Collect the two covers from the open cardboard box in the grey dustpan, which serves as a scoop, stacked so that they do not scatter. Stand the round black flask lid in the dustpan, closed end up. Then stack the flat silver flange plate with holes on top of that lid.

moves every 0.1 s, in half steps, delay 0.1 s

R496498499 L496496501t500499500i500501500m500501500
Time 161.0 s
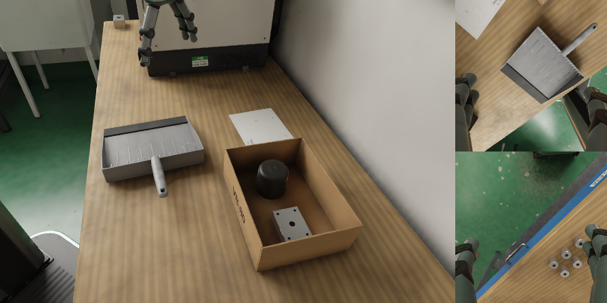C543 R425581238498600500552501586126t500425646i512574647m488574647e359544276 L472561401500600500449500414126t500575645i512426647m488426647e428486466

L511494498499508497500t500491500i500509500m500509500
L532494493495522492500t500488500i500512500m500512500
L548492485493530489500t500489500i500511500m500511500
L553490483495532490500t500497501i500501500m500501500
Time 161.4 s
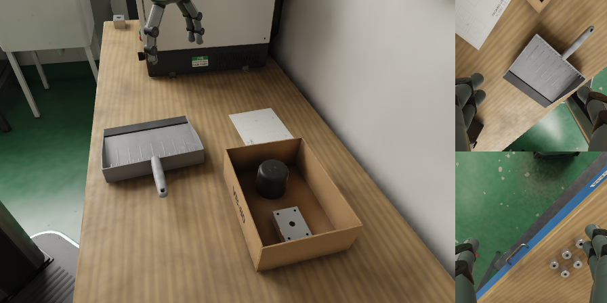C543 R424581238498600500551501586126t500425646i512574647m488574647e359544276 L477560400503600498440500420112t500565646i512436647m488436647e427494465

L557490478495534490500t500492502i500506502m500506502
R498500499 L559490477498536489500t500500499i500503500m500503500
L560490475500534487500t500500498i500503499m500503499
L560490471502534490500t500502499i500498499m500498499
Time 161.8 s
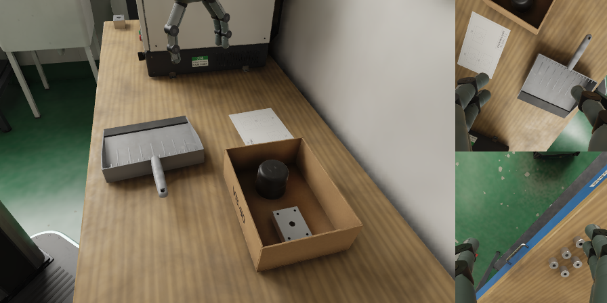C543 R425581238498600500551501586126t500425646i512574647m488574647e359544276 L490559396509599493422502437102t500560646i512441648m488441648e427514455

L563490468502536490500t500490501i500506501m500506501
L564490466504534489500t500498500i500500499m500500499
L564490464506534489500t500495500i500505500m500505500
L565488462507534492500t500504499i500498499m500498499
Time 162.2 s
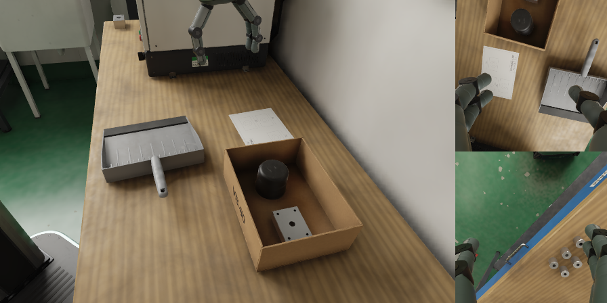C543 R425581238498600500551501586126t500425646i512574647m488574647e359544276 L504557389513599492410509458096t500557646i512443647m488443647e433526437

L563488461511534493500i500498500m500498500
L559488462513534494500
L553488464515534495500
L548486467516532497500
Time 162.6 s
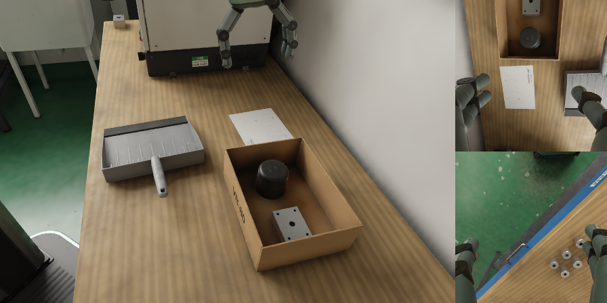C543 R425581238498600500551501586126t500425646i512574647m488574647e359544276 L519555381515599496402514486101t500560645i512442647m488442647e444527412

L539486468517532500500
L531488469518530502500
L525488471517530506500
L518486473518530509500
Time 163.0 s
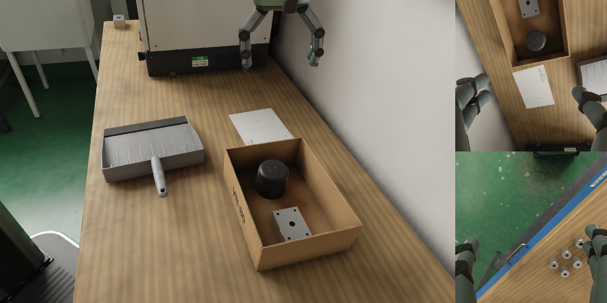C543 R425581238498600500551501586126t500425646i512574647m488574647e359544276 L527553374512599505401511511101t500560645i512441647m488441647e450520396

L514480473518528509500
L510476474517528511500
L513476475514524509500
L521480478509518505500
